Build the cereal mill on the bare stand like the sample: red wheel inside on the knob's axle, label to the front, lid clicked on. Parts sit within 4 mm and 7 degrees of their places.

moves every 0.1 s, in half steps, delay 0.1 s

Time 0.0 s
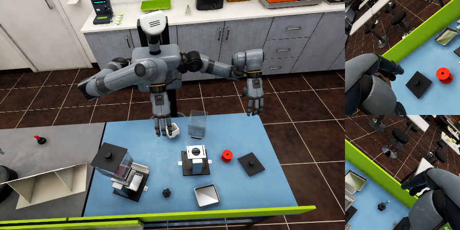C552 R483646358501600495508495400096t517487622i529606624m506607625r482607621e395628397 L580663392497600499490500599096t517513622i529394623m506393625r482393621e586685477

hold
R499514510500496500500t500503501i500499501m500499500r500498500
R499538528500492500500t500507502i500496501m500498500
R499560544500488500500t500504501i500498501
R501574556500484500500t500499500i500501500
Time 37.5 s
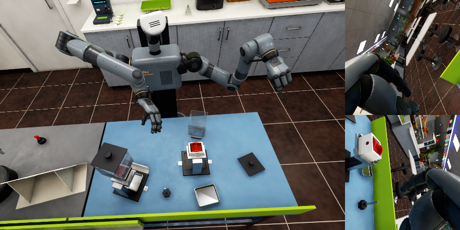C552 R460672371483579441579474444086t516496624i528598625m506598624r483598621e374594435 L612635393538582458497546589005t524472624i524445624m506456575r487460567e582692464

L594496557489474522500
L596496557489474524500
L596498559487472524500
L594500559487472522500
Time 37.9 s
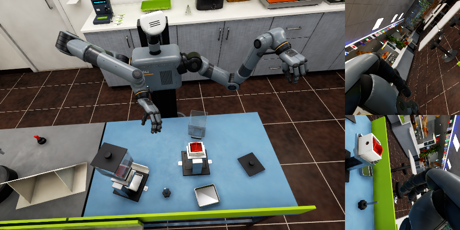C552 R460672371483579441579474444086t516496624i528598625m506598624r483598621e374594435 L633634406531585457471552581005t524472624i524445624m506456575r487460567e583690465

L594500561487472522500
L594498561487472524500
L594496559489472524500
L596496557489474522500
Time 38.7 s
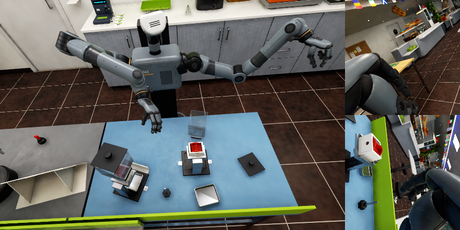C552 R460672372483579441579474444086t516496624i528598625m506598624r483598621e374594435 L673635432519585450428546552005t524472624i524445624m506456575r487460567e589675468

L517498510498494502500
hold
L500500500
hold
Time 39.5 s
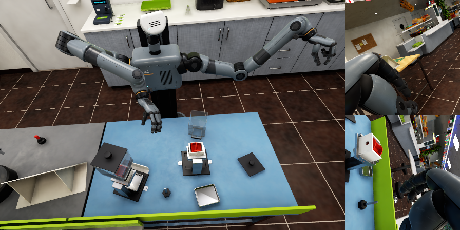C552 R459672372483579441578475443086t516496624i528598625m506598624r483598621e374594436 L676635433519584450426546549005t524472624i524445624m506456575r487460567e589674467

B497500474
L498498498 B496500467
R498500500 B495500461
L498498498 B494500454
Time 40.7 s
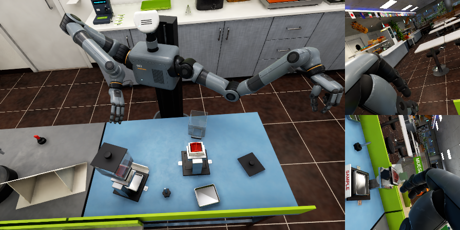C552 R410672391459579454547475415086t516496624i528598625m506598624r483598621e360594485 L632635355496584447453546576005t524472624i524445624m506456575r487460567e569674424

B490501417
B490501416
R500500502 B490501415
B490501416
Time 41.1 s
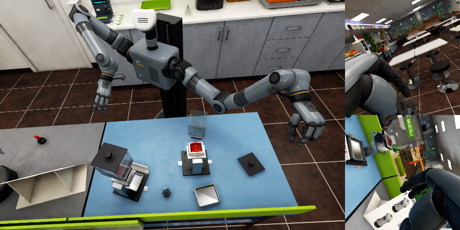C552 R388672412449579466524475406086t516496624i528598625m506598624r483598621e362594515 L594635321483584449473545585005t524472624i524445624m506456575r487460567e549674404

B490501417
B490501418
B490501420
B491501423
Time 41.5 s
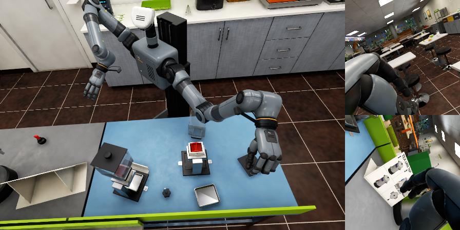C552 R369672441442579481497475403086t516496624i528598625m506598624r483598621e375594550 L541635296469584456498545589005t524472624i524445624m506456575r487460567e518674386

B492501427
B492501432
B492501436
B493501440
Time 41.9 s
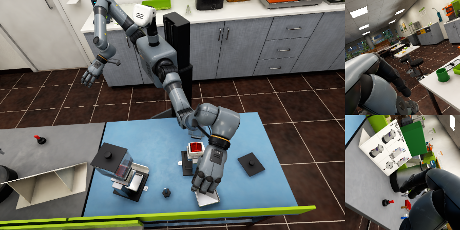C552 R361672463439579493478475406086t516496624i528598625m506598624r483598621e386594567 L502635288461585463515546588005t524472624i524445624m506456575r487460567e501674381

L504498502 B493501445
R500500498 B494501451
B495501458
B496501464
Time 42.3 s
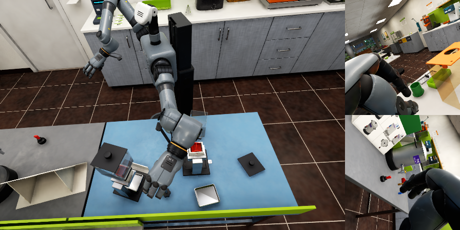C552 R358672486439579504461475411086t516496624i528598625m506598624r483598621e403594584 L464635288455584471531546583005t524472624i524445624m506456575r487460567e478674379

B497501471
L502500500 B498500478
B498500485
R502500498 L504500500 B499500492
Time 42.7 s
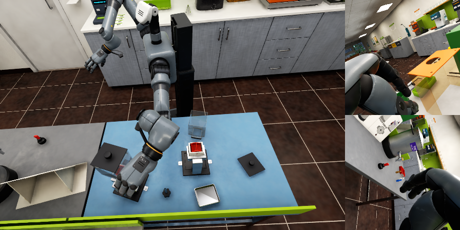C552 R358672496440579509454475415086t516496624i528598625m506598624r483598621e410594589 L448635289453584474538546580005t524472624i524445624m506456575r487460567e470674380

hold
hold
R498500500
hold
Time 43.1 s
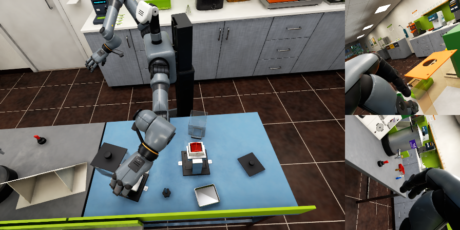C552 R358672496440579510453475415086t516496624i528598625m506598624r483598621e410594589 L446635289453584475539546580005t524472624i524445624m506456575r487460567e470674380

hold
hold
L520518500499492506500t492500499i501490500
L544538499497484512500t492506499i501484500
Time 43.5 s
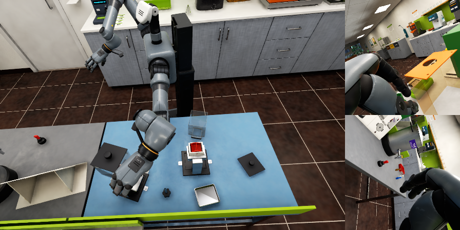C552 R358672497440579510453475415086t516496624i528598625m506598624r483598621e410594589 L448636290452583473536547581005t523472624i524443624m506456575r487460567e470676380

L562556498496478519500t494512499i502481500
L574568497495474523500t498516500i502481501
L577576505495472523500t500518500i502482500
L574580511497472523500t500518500i502483500
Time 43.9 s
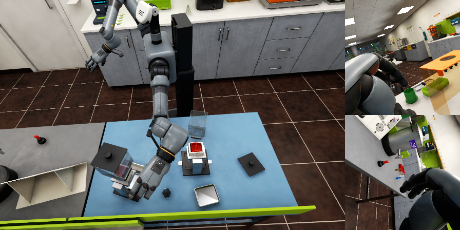C552 R358672496440579510453475415086t516496624i528598625m506598624r483598621e410594589 L464650290445574461513554583033t517487624i527419625m506456575r487460567e467692387

L567584518497472523500t500513500i501488500
L557584521498472520500
L543574523504470518500
L531564522510470515500
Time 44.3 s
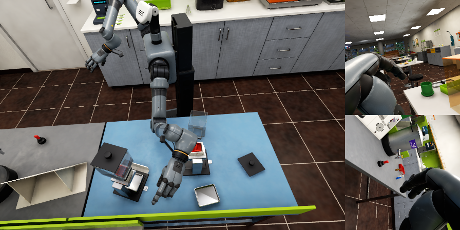C552 R358672496440579510453475415086t516496624i528598625m506598624r483598621e410594589 L477668294444565448486554583052t517500624i528407625m506456575r487460567e461706398

L525558523514470514500
L523554523514470514500
L517554526514470514500
L514556529514470514500
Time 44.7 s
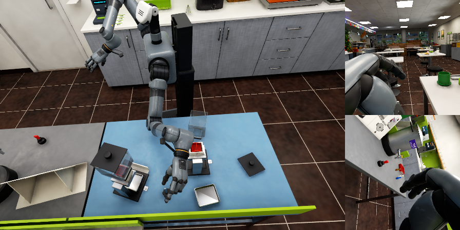C552 R358672496440579510453475415086t516496624i528598625m506598624r483598621e410594589 L482679299449564443464544582052t517501624i528407625m506456575r487460567e455711404

L510556531516470514500
L506556534516470514500e440504539
L500556534514470512500
L496556535514470512500
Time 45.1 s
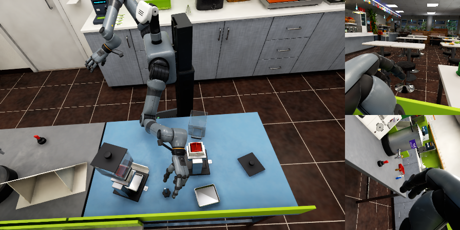C552 R358672496440579510453475415086t516496624i528598625m506598624r483598621e410594589 L484693307456565438439529574052t517501624i528407625m506456575r487460567e440714415

L496556537516468514500
L499554538514468514500
L498554536514470514500
L498554534514470514500
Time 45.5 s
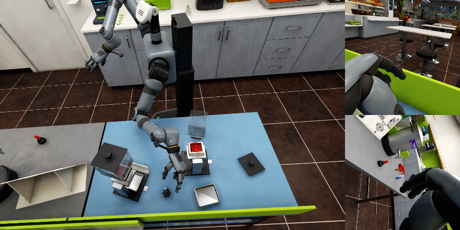C552 R358672497440579510453475415086t516496624i528598625m506598624r483598621e410594589 L484705316464567436421514559052t517501624i528407625m506456575r487460567e428712424

L496554535516470514500
L496556533516470512500
L494554521511476511500
L491550509507482509500
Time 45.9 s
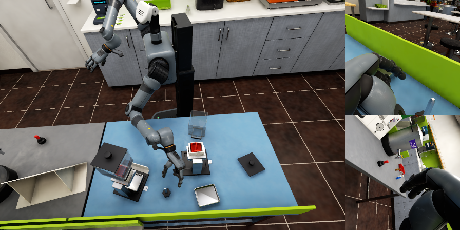C552 R358672497440579510453475415086t516496624i528598625m506598624r483598621e410594589 L484717323470570435409501542052t517501624i528407625m506456575r487460567e419707430

L494542501505490505500
L496532497
L497516494
hold
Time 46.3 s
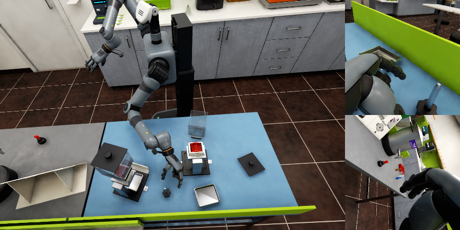C552 R358672496440579510453475415086t516496624i528598625m506598624r483598621e410594589 L482724323471571435408498538052t517501624i528407625m506456575r487460567e418707431

hold
hold
L488514487t500495500i499505500
L477530473500502500500t500489500i499511500
L474540467t500488500i499511500
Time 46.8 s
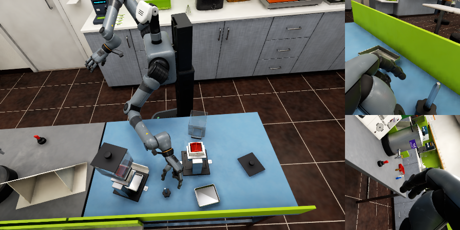C552 R358672497440579510453475415086t516496624i528598625m506598624r483598621e410594589 L481726321471571436408498539048t517498624i528410625m506456575r487460567e418706431

L478540468t500489500i499511500
L485532474t500490500i499511500
L492522481t500491500i499512500
L495512489t500492500i499506500
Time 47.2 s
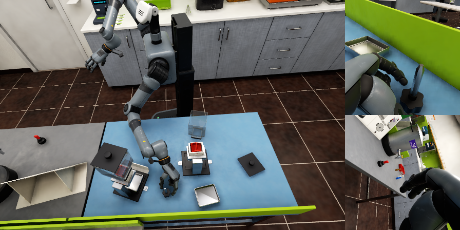C552 R358672496440579510453475415086t516496624i528598625m506598624r483598621e410594589 L477734315471571436408498539027t517484624i526425625m506456575r487460567e419706429

Lt500497500i499506500
Lt500495499i499510498m500500499r500500499
Lt501485497i498520494m500500497r500500497
Lt502475494i498527490
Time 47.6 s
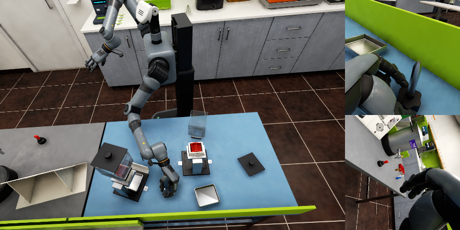C552 R358672497440579510453475415086t516496624i528598625m506598624r483598621e410594589 L476735314471571436408498539023t517482624i526429625m506456575r487460566e419706428

Lt502475494m500500497r500500497
Lt502472492i498527490m500500497r500500497
L500502500m500500497r500500497
L500494500t503473493m500500497r500500497
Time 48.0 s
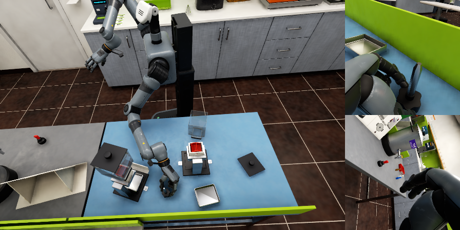C552 R358672497440579510453475415086t516496624i528598625m506598624r483598621e410594589 L476735314471571436408498539021t516481623i526431625m506456570r487460562e419706428

L500484502502500498500
L500474500t505476494i498524492m500500497r500499497
L500470500t505483497i498516496m500500497
L500474500t505488498i499512497m500500497r500499498
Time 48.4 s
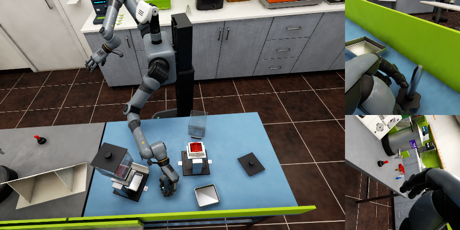C552 R358672496440579510453475415086t516496624i528598625m506598624r483598621e410594589 L476731314471572436408498539021t514481623i526431625m506456567r487459559e418705427

L500482500m500500497r500499498
Lm500499498
Li499513497r500499499
L500498500
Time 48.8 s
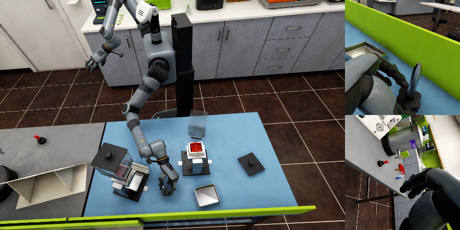C552 R358672496440579510453475415086t516496624i528598625m506598624r483598621e410594589 L476728314472572436408498539023t516482623i526430625m506455564r487458557e418704427

hold
hold
hold
L504476502506500499500
L509450505512498499500
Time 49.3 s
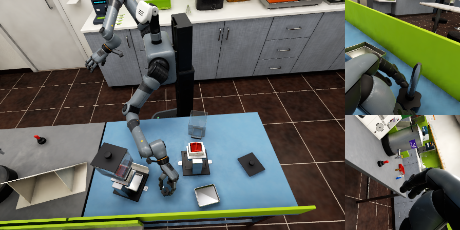C552 R358672496440579510453475415086t516496624i528598625m506598624r483598621e410594589 L476726314472573437408498539023t516482623i526430625m506455564r486458556e417704426

L510428515522496495500t503486498i499515496
L511416525534494494500
L511410525537494493500t503483497i499517495
L509408521540494495500t503479496i498520494
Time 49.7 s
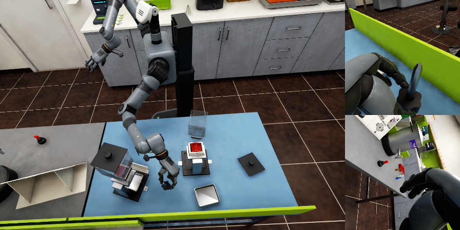C552 R358672497440579510453475415086t516496624i528598625m506598624r483598621e410594589 L479709318477585453406494534023t516482623i526431625m506455564r486458556e415694417

L509412523540494495500t503476495i498522493
L512412529538494495500t504474494i498524492
L518416536538494495500t505471492i498527490
L526424545540494495500t506472493
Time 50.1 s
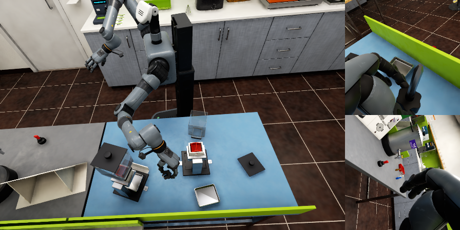C552 R358672496440579510453475415086t516496624i528598625m506598624r483598621e410594589 L481690325482596478404488527022t515482623i525431625m506455564r486458556e416682404

L533438556540494497500
L538452566538494497500
L541466574538494497500e513470476
L540478578540494497500t506474494i498525491e496454486
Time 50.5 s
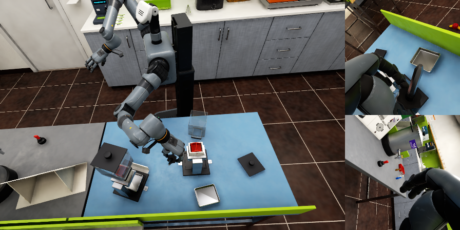C552 R358672496440579510453475415086t516496624i528598625m506598624r483598621e410594589 L489679339485599505403484518022t515482623i525431625m506455564r486457556e420675397

L540488578540496499500e497456488
L539494576540496499500e501466490
L543500575540494497500t505475494i498524492e503476492
L546506577540494499500
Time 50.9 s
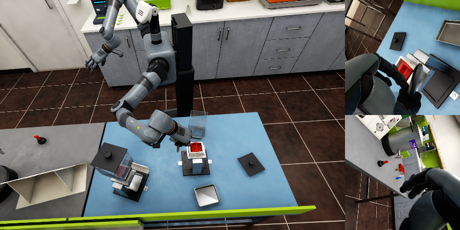C552 R358672496440579510453475415086t516496624i528598625m506598624r483598621e410594589 L498677356485593533402481509022t516482623i525431625m506455564r486457556e420667395

L546506579540494499500
L544508577538494499500
L541514572536494500500
L538520564534496502500t504476494i498523492
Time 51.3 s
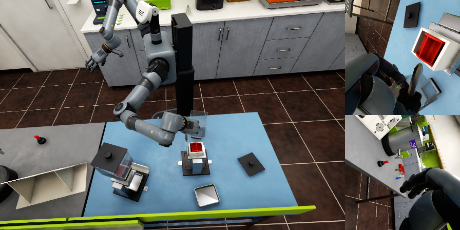C552 R358672496440579510453475415086t516496624i528598625m506598624r483598621e410594589 L507679373483580557402480498022t516482623i525431625m506455564r486457556e424671393

L529530543530496500500
L521540522524496499500i498522492
L523546505514498500500t504479496i498520494
L528546497506500501500t504486498i499513497m500500499
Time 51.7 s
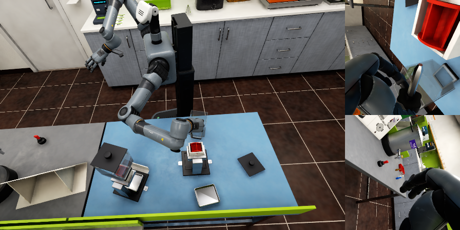C552 R358672496440579510453475415086t516496624i528598625m506598624r483598621e410594589 L513687380480569570402480492022t516482623i525431625m506455564r486457556e428676392

L526538495t504489498i499511497
L516526498t504486498i499513497
L506512499t503488498i499511497
Lt502487498i499512497
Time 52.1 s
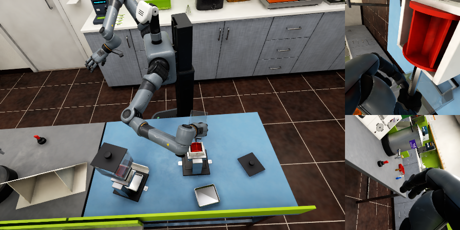C552 R358672496440579510453475415086t516496624i528598625m506598624r483598621e410594589 L517693379480568570402480492023t518483624i526431625m506455563r486457556e430678391

Li499513497
Lt501486498m500500501
L500500500500500498500t501487498i499512497
L497500494501502494500t501488498i499511497
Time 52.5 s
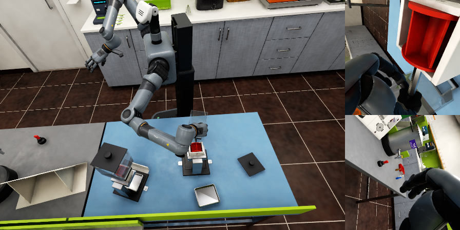C552 R358672496440579510453475415086t516496624i528598625m506598624r483598621e410594589 L517693379481568570402480492023t517482623i526431625m506455563r486457556e430678391

L493498491501504490500t502489498
L491498489501504488500t502490499i499510498e487504510
L493498491501502490500e489506509
L497498490i499509498
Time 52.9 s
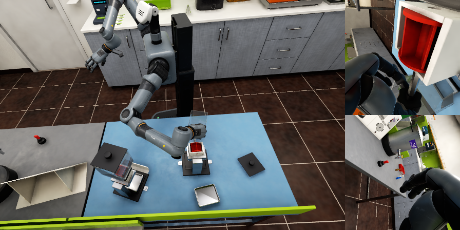C552 R358672496440579510453475415086t516496624i528598625m506598624r483598621e410594589 L515692377488569571401488495023t517483624i526431625m506455564r486457556e428680393

L499498490
L499498490500500500500t501491499
L499500492
L499500490
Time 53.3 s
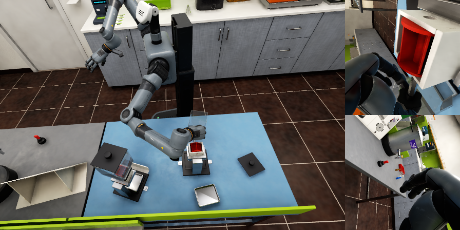C552 R358672496440579510453475415086t516496624i528598625m506598624r483598621e410594589 L515692374488569571401489495023t517483624i526430625m506455564r486457556e429680393

L501500490498500500500
L501498494486496502500t501489498i499510497
L502498498472492501500t501487498i499512497
L502496500464490502500t502486498i499514497
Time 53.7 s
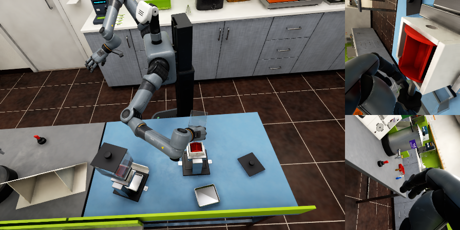C552 R358672496440579510453475415086t516496624i528598625m506598624r483598621e410594589 L515692373486574566401487493023t517482623i526430625m506455564r486457556e429679392

L500496502464490504500t501492499i499509498
L500498502466490504500
L502498502466490502500
L502496502466490502500
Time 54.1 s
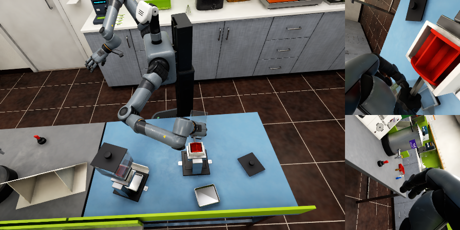C552 R358672496440579510453475415086t516496624i528598625m506598624r483598621e410594589 L515692373479589540402482489023t517483623i526430625m506455564r486457556e426674392

L500496504466490502500
L501498506466490504500
L500498504472492503500
L500500498496498500500
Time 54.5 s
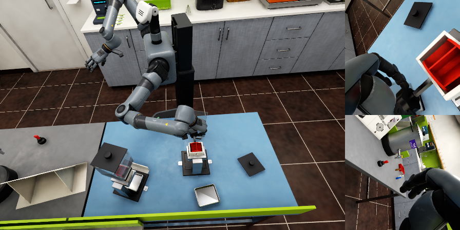C552 R358672496440579510453475415086t516496624i528598625m506598624r483598621e410594589 L516692374475595518403477487023t517482623i526431625m506455564r486457556e425671393

L499500494518506498500
L499500494518506498500t501490499i499509498
Lt501489498i499511497
Lt502487498i499513497
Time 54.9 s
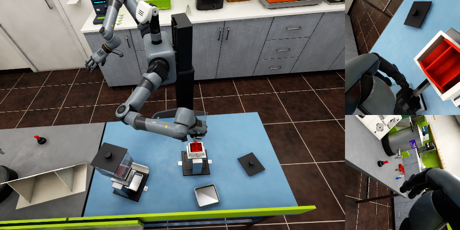C552 R358672496440579510453475415086t516496624i528598625m506598624r483598621e410594589 L515692373477594525403479487023t517482623i526430625m506455564r486457556e425672392

Lt502485497i499515496
Lt502484497i499516495
Lt501483497i498519495
L502500496502502500500
